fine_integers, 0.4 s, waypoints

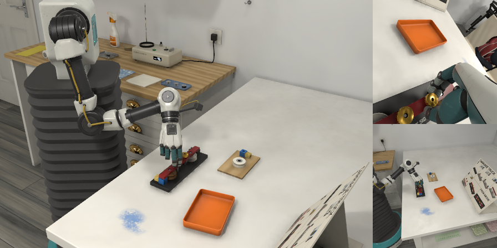R 380 -388 61, 0 0 -100, 4 -100 0, 22, tips 15 24 124, 24 62 125, 7 61 126, -10 40 66, -21 39 59. Base. Camera 364 -1542 825, 4 88 -47, 100 -4 1
38042,-38850,6114,-31380,-655,-2,2231,1500,2392,12431,2419,6188,12499,658,6058,12566,-990,4009,6618,-2101,3920,5943,0,0,0

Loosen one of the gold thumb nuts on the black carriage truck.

38093,-38780,6043,-31369,-658,0,184,1777,5490,11381,2134,4560,11979,594,4795,11873,-987,4006,6185,-2023,3926,5520,6,8,-4
